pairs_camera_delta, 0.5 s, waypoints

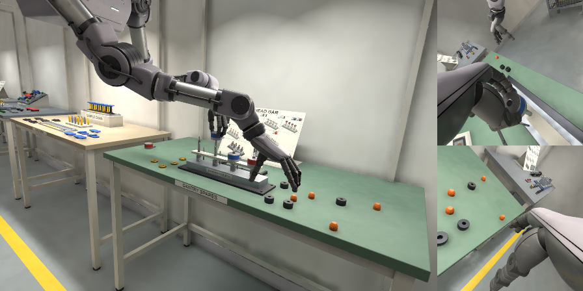R 151 100 711, -5 97 23, 95 12 -28, 96, tips 15 -12 123, 26 105 124, 5 106 125, -16 106 122, -40 102 103. L -11 -53 1058, -5 97 23, -54 -22 81, 39, tips 14 -20 124, 23 -73 125, 5 -75 125, -12 -42 56, -28 -40 51. Base. Camera 1235, 5 -97 -23

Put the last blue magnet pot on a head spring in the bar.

R: position x=+0 y=+0 z=+0 | L: position x=-4 y=+52 z=+12 rotation rx=+0.1 ry=-0.8 rz=-0.1 grip=-15 thumb thumb_x=+4 thumb_y=-35 thumb_z=-11 index index_x=-1 index_y=+17 index_z=-4 middle middle_x=+0 middle_y=+18 middle_z=-6 ring ring_x=+0 ring_y=+0 ring_z=+0 little little_x=+0 little_y=+0 little_z=+1 | base forward=+0 left=+0 turn_left=+0.0
